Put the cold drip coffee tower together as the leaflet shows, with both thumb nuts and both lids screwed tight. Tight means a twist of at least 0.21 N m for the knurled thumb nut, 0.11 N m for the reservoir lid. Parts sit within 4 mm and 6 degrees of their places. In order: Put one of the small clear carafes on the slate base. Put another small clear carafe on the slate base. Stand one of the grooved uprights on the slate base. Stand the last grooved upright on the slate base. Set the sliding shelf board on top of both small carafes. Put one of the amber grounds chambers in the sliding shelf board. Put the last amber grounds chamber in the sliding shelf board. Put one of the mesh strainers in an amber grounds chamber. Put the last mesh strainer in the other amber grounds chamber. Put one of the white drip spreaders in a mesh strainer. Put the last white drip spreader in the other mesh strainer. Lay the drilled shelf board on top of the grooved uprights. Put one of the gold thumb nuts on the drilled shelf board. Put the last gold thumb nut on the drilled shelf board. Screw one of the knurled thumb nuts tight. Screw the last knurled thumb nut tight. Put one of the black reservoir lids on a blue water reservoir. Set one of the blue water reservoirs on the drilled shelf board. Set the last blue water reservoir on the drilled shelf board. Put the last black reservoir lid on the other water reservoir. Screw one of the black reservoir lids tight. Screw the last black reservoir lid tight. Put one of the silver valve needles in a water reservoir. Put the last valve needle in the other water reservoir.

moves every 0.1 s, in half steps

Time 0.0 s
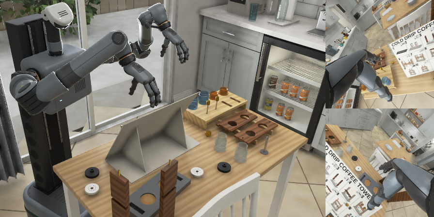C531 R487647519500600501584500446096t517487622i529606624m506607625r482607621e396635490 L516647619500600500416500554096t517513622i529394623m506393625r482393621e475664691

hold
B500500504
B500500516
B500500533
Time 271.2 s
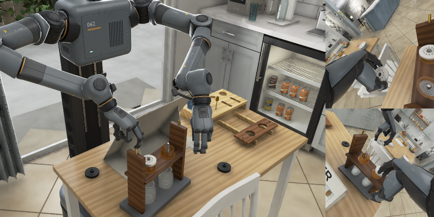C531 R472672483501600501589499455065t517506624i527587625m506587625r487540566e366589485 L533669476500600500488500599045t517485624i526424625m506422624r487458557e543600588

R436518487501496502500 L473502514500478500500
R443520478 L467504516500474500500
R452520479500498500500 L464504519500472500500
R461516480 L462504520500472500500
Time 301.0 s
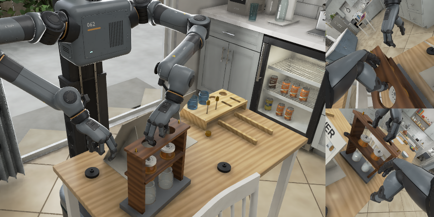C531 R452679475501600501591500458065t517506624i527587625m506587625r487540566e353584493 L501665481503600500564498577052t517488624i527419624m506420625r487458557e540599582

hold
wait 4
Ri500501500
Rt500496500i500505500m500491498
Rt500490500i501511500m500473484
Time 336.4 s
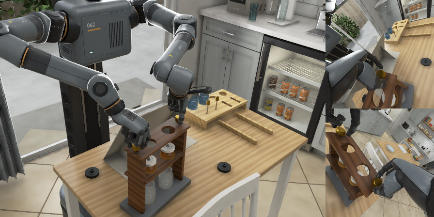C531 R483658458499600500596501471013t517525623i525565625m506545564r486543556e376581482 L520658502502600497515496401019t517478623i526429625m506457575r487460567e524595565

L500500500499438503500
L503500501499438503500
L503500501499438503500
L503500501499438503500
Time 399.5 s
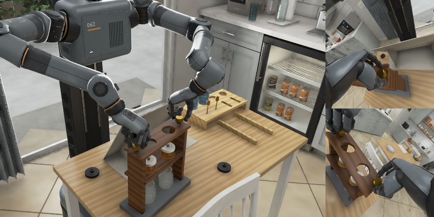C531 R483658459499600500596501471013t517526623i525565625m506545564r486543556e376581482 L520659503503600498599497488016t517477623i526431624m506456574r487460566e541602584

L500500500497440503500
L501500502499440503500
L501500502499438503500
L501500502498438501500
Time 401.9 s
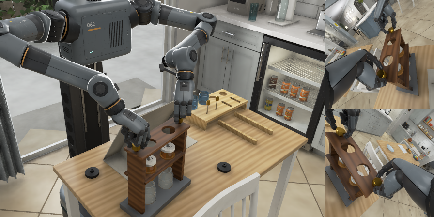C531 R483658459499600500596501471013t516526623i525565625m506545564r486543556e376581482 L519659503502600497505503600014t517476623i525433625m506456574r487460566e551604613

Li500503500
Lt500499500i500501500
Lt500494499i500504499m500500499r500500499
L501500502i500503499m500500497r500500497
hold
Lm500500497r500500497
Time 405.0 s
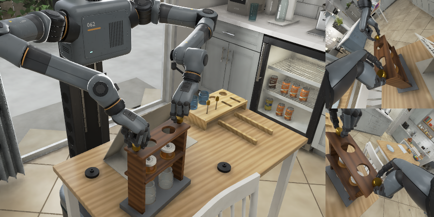C531 R483658459499600500596501471013t516526623i525565625m506545564r486543556e376581482 L520659503503600498547501588012t517473623i525434625m506455564r486457557e551599611

L502500499502548499500
L500500500502550499500
L500500500502550499500
L500500500502552499500
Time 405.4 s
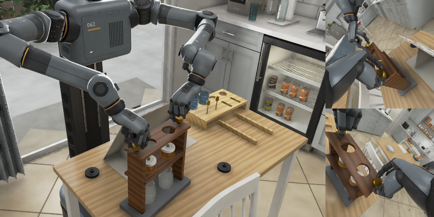C531 R483658459499600500596501471013t517526623i525565625m506545564r486543556e376581482 L520659503502600498575500566012t517474623i525435625m506455564r486457557e550601606

L500500500501560497500
L502500499501566497500
L502500499503570497500
L500500500503572497500
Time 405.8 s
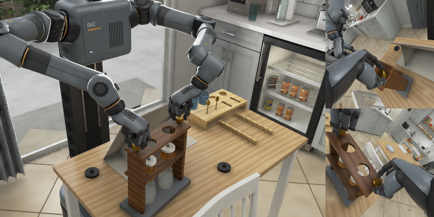C531 R483658459499600500596501471013t517526623i525565625m506545564r486543556e376581482 L520659503502600497597499524012t517474623i525435625m506455564r486457557e546603595

L500500500503574497500
L500500500503574497500
L500500500503576497500
L500500500502580495500
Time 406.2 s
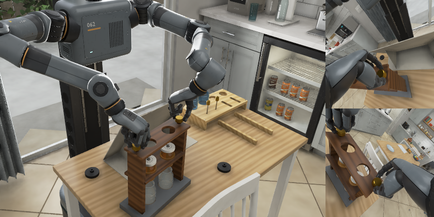C531 R483658459499600500596501471013t517526623i525565625m506545564r486543556e376581482 L520659503501600497595498470012t516474623i525435625m506455564r486457557e538604580

L502500499502580495500
L502500499502572495500
L500500500502562495500
L500500500501558496500
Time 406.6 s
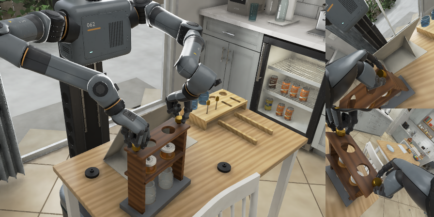C531 R483658458499600500596501471013t517526623i525565625m506545564r486543556e376581482 L520659502502600497566497425012t516474623i525435624m506455564r486457557e529602570

L503500501501556496500
L500500500501556497500
L500500500503562497500
L500500500501566496500
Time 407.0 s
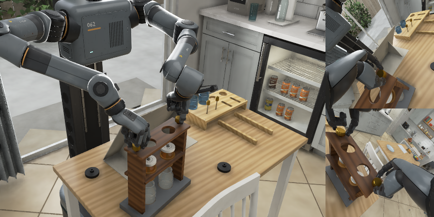C531 R483658459499600500596501471013t517526623i525565625m506545564r486543556e376581482 L520659502502600497528497404012t516474623i525435624m506455564r486457557e525598565

L500500500501566496500
L501500502501546497500
hold
hold
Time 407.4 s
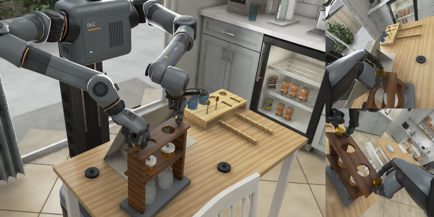C531 R483658459499600500596501471013t517526623i525565625m506545564r486543556e376581482 L519659503502600497495497400012t516474623i525435624m506455564r486457557e524595565

hold
L500500500500500500500t502491498i499507498e500488500
Lt501496499i500503499
Lt500501500i500499500
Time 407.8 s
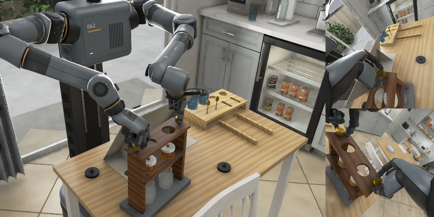C531 R483658459499600500596501471013t517526623i525565625m506545564r486543556e376582482 L519659503503600497496497400012t516474623i525435624m506455564r486457557e524594564

Lt500501500i500499500
Lt500502500i500498500
hold
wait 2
Lt500501500i500499500m500501505r500502504
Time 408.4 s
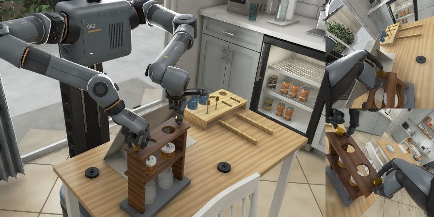C531 R483658458499600500596501471013t517526623i525565625m506545564r486543556e376582482 L519659502502600497496497400016t516477623i525432624m506455564r486457557e524594564

Lm500501507r500503506
Li500499500m500501507r500502507
Lt501500500m500500506r500501506
Li500499500
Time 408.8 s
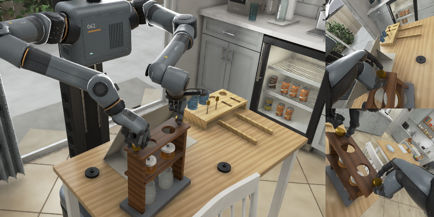C531 R483658459499600500596501471013t517526623i525565625m506545564r486543556e376582482 L519659503502600497496497400017t517477623i526431625m506457573r487460565e524594564

Lm500499503
Lr500500501
Lm500500501
hold
Lt500499500
Lt500495500i500504500
hold
Lt500496500
Lt500499500i500500501
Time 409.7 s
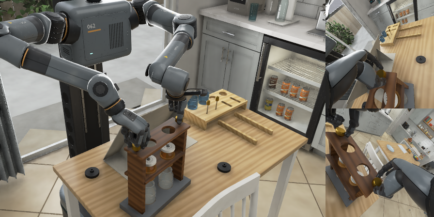C531 R483658459499600500596501471013t517526623i525565625m506545564r486543556e376582482 L520659502502600497496497400013t517474624i525433625m506456575r487460566e524594564

Lt501493499i500506499m500500499r500500499
Lt501487497i499512497m500500497r500500497
Lt501484496i499514495
Lm500500497r500500497
Lt502483495i499515495m500500497r500500497
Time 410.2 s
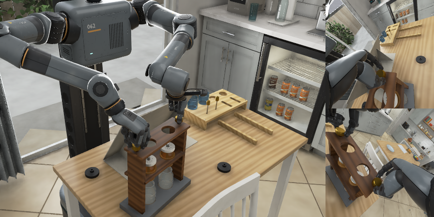C531 R483658458499600500596501471013t517526623i525565625m506545564r486543556e376582482 L520659502502600497496497400011t516473623i525435624m506456571r487460563e524594564

Lm500500497r500500497
Lm500500497r500500497
Lm500500497r500500497
hold
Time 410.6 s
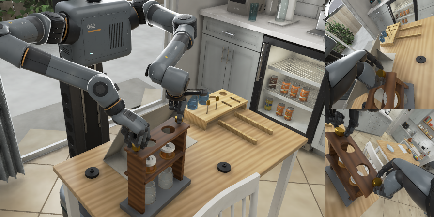C531 R483658458499600500596501471013t517526623i525565625m506545564r486543556e376582482 L520659502502600497496497400010t516472623i525434625m506456567r487460559e524594564

Lm500500497r500499498
hold
hold
Lm500499498r500499499
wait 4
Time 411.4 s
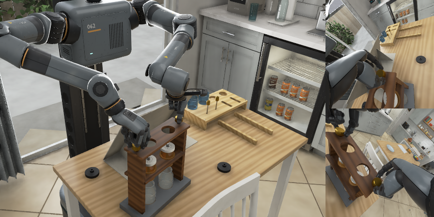C531 R483658459499600500596501471013t517526623i525565625m506545564r486543556e376582482 L520659502502600497496497400012t515473623i525434625m506455564r487458557e524594564

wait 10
Lt501490498i499509498
Lt500498500i500502500
Lt500501500i500499500
Lt500501500i500499500
Lt500502500i500498500
Lt500502500i500498500
Lt500503500i500497500
Li500499500
Lm500501502r500501502
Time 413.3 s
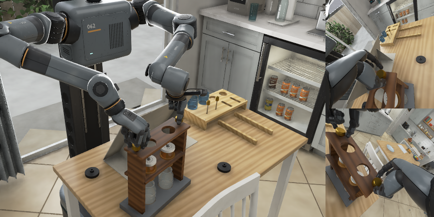C531 R483658458499600500596501471013t517526623i525565625m506545564r486543556e376582482 L519659503502600497496497400018t515477624i526430625m506455564r487458557e524594564

Lt501501500i500499500m500500506r500501505
Li500499500m500500506r500501505
Lm500500506r500501506
Lm500500505r500501505
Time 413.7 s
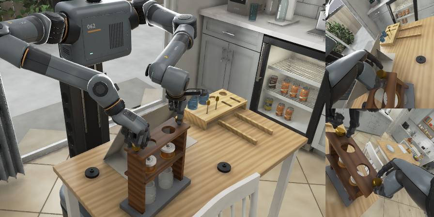C531 R483658459499600500596501471013t517526623i525565625m506545564r486543556e376582482 L519659503502600497496497400018t516478624i526429625m506456571r487460564e524594564

Lm500501505
Lr500500502
hold
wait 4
L500500500500490500500
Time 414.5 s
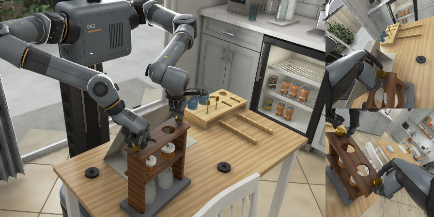C531 R483658459499600500596501471013t517526623i525565625m506545564r486543556e376582482 L519659502502600497496497400018t516478624i526429625m506457575r487460566e524594564

L500500500498466501500
L500500500498446501500
L501500502499440503500
L501500502499438503500
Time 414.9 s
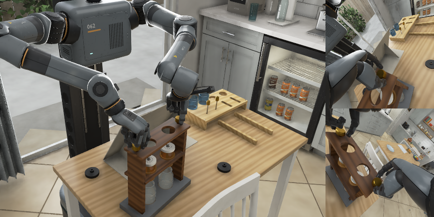C531 R483658458499600500596501471013t517526623i525565625m506545564r486543556e376582482 L520659502503600497529496404018t516478624i526429625m506457575r487460566e525596565

L503500501499438503500
L503500501499438503500
L500500500499440503500
L500500500499438503500
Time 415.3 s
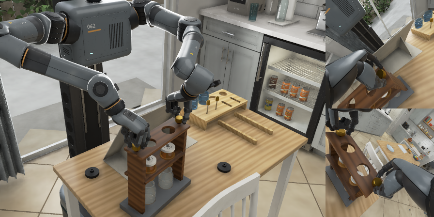C531 R483658458499600500596501471013t517526623i525565625m506545564r486543556e376582482 L520659502503600497569496427018t516478624i526429625m506457575r487460566e530597569

L501500502499438503500
L501498502497438503500
L501498502497438503500
L501500502498438501500
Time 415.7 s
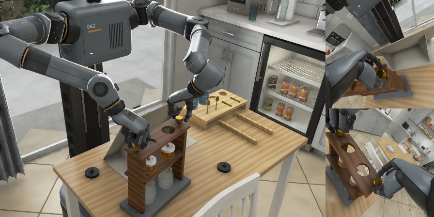C531 R483658459499600500596501471013t517526623i525565625m506545564r486543556e376582482 L520659503503600498594496466018t516478624i526429625m506457575r487460566e538599579

L498500501498438501500
L500500500499438503500
L500500500497438503500
L501500502497440503500
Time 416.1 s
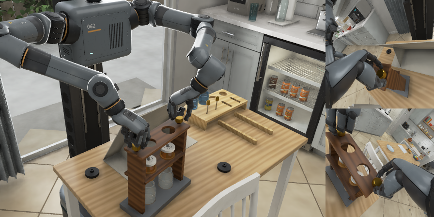C531 R483658458499600500596501471013t517526623i525565625m506545564r486543556e376582482 L520659503503600498599497513018t516478624i526429625m506457575r487460566e545600591

L501500502499440503500
L500500500498448501500
L498500501498472501500
hold
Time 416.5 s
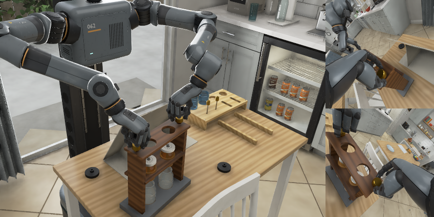C531 R483658459499600500596501471013t517526623i525565625m506545564r486543556e376582482 L520659503503600498589498546018t516478624i526429625m506457575r487460566e548599600

hold
L500500500500500500500
hold
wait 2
Lt501495500i500505500
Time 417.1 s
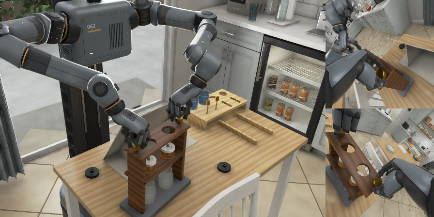C531 R483658459499600500596501471013t517526623i525565625m506545564r486543556e376582482 L520659503503600498589498546018t516478624i526429625m506457575r487460566e548599600

hold
Lt500495500i499506500
Lt500499499i500503499
Lt500493498i499508497m500500498r500500499
Lt501487497i499513496m500500497r500500497
Lt502484496i499515495m500500497
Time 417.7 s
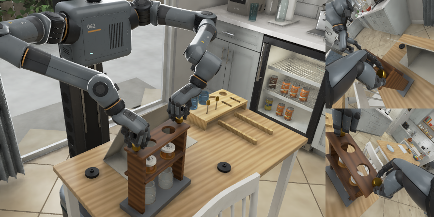C531 R483658459499600500596501471013t517526623i525565625m506545564r486543556e376582482 L520659503503600498589498546012t516474623i525434624m506457573r487460565e548599600

Lm500500497r500500497
Lt502485496i499515495m500500497r500500497
Lm500500497r500500497
Lm500500497r500500497
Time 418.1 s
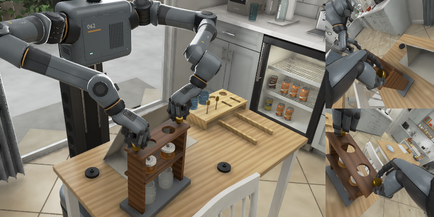C531 R483658458499600500596501471013t517526623i525565625m506545564r486543556e376582482 L520659503503600498589498546011t516473623i525435624m506457569r487460561e549599600

hold
Lm500500497r500499497
hold
Lm500500497
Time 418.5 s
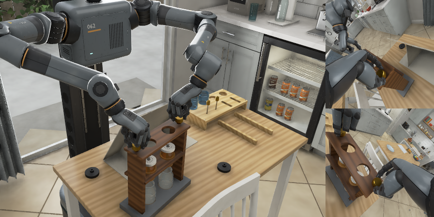C531 R483658458499600500596501471013t517526623i525565625m506545564r486543556e376582482 L520659503503600498589498546011t516473623i525435624m506456565r487459558e549599600

Lm500499498r500499499
hold
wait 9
L500500500500504500500
L502500499500516500500
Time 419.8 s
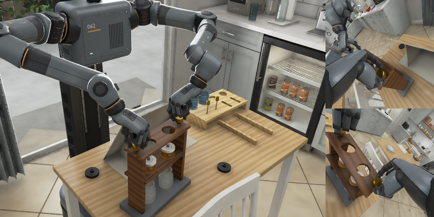C531 R483658459499600500596501471013t517526623i525565625m506545564r486543556e376582482 L520659503503600498590498544011t516473623i525434624m506456564r487458557e548599600

L502498499500528500500
L500500500502532499500
L498500501502530499500
L500498500499530498500
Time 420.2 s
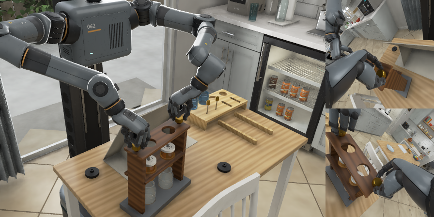C531 R483658458499600500596501471013t517526623i525565625m506545564r486543556e376582482 L520659503503600498597498523011t516473623i525435624m506456564r487458557e546601594

L500498500499532498500
L500500500502532499500
L500500500502530499500
L500498500501530497500
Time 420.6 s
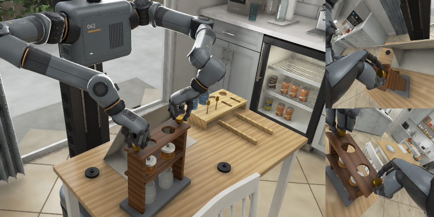C531 R483658458499600500596501471013t517526623i525565625m506545564r486543556e376582482 L520659503502600497600498499011t516473623i525435624m506456564r487458557e543602588

L500498500501532497500
L500500500502532499500
L500498500502530499500
L500498500499530498500
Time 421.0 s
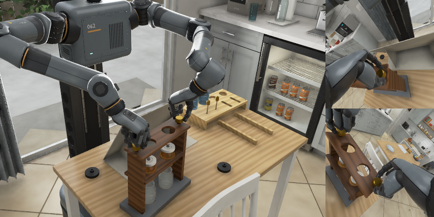C531 R483658458499600500596501471013t517526623i525565625m506545564r486543556e376582482 L520659503502600498597497476011t516473623i525435624m506456564r487458557e540602582

L500500500499530498500
L500498500501532497500
L500498500502532499500
L500500500502530499500
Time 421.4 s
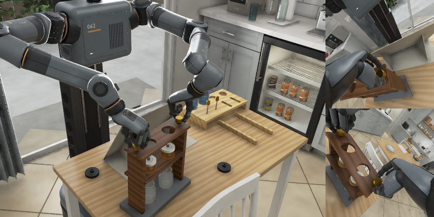C531 R483658458499600500596501471013t517526623i525565625m506545564r486543556e376582482 L520659503502600497589497454011t516473623i525435624m506456564r487458557e536602577

L500500500501526497500
L500498500499514498500
Lt502490498i499511497m500499499r500499499
Lt502494499i500506499
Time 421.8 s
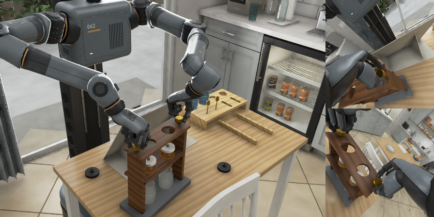C531 R483658458499600500596501471013t517526623i525565625m506545564r486543556e376582482 L520659503503600497584496446012t516473623i525434625m506455563r486458556e534602574

Lr500499500
L500500500500510500500m500500501
L500500500502534499500r500500501
L500500500501552497500
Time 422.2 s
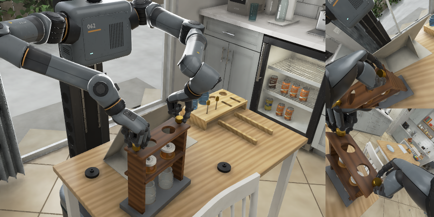C531 R483658459499600500596501471013t517526623i525565625m506545564r486543556e376582482 L520659503502600497574496433012t517473623i525434625m506455564r486457557e532602572

L497500499501558497500i499508498
L499500498501556497500t500492498i499509497
L500500500501552497500t500491498i499510497m500500499
L500500500501550497500t501489498i499511497r500500499
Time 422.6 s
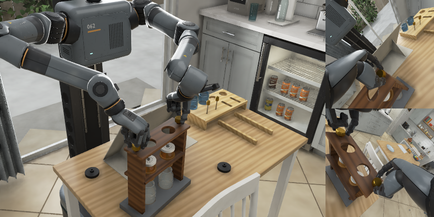C531 R483658458499600500596501471013t517526623i525565625m506545564r486543556e376582482 L520659502502600497542496409012t516473623i525435625m506455564r486457557e526601567

L500498500501552497500t502488497i499512496
L500498500501556497500
L498500501501560497500t502487497i499514496
L498500501501548497500i499513496
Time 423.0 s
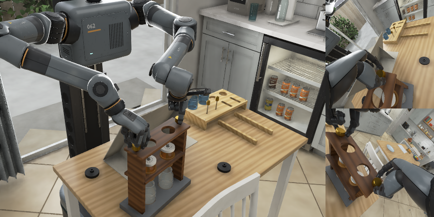C531 R483658458499600500596501471013t517525623i525565625m506545564r486543556e376582482 L520659502503600497501497400011t516473623i525435625m506455563r486457556e524596565

L500498500502524499500
Lt502486497i499514496
L500500500
hold
Lt501493498i500507498
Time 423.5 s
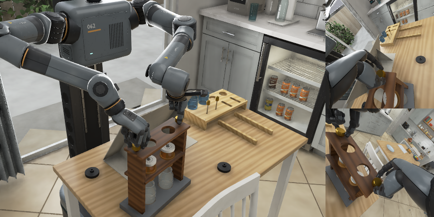C531 R483658458499600500596501471013t517525623i525565625m506545564r486543556e376582482 L520659502503600497496497400012t516473623i525435625m506455563r486457556e524595564

Lt500500499i500500499
Lt500501500i500499500
Lt500501500i500498500
Lt500502500i500498500
Lt500502500i500498500
Lt500503500i500497500
Lm500501503r500501503
Lt501502500m500502507r500501505
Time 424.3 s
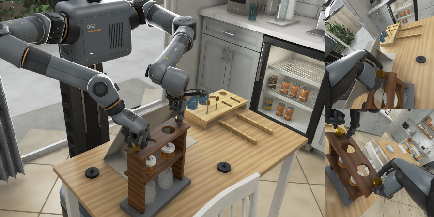C531 R483658459499600500596501471013t517525623i525565625m506545564r486543556e376582482 L520659502503600497496497400018t516478623i526430625m506456565r487458558e524595564

Lm500502507r500501505
Lm500500507r500501506
Lm500499505r500501505
Lr500501504
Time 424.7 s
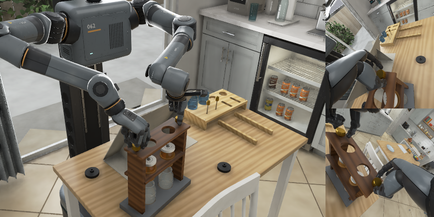C531 R483658459499600500596501471013t517525623i525565625m506545564r486543556e376582482 L520659502503600497496497400019t517478623i526429625m506456573r487459565e524595564

Lm500500502
Lr500500501
Lr500500501
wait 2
L500500500500486500500
L500500500498462501500
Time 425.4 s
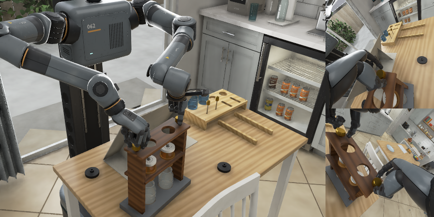C531 R483658459499600500596501471013t517525623i525565625m506545564r486543556e376582482 L520659502503600497503497400019t517478623i526429625m506456575r487460567e524596564

L500500500499444503500
L501500502499438503500
L500500500499438503500
L500498500499438503500
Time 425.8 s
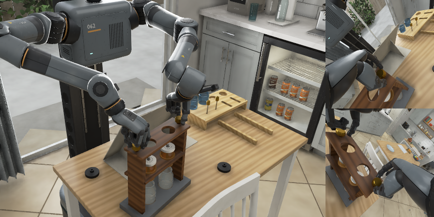C531 R483658459499600500596501471013t517525623i525565625m506545564r486543556e376582482 L520659502503600498547497412019t517478623i526429625m506456575r487460567e525598566

L500500500499438503500
L501500502498440501500
L501500502498440501500
L501500502499452503500
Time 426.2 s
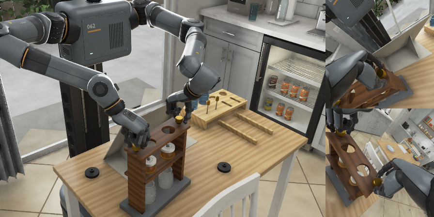C531 R483658459499600500596501471013t517525623i525565625m506545564r486543556e376582482 L520659502503600498581496441019t517478623i526429625m506456575r487460567e532599572

L500500500499476503500
hold
hold
L498498501
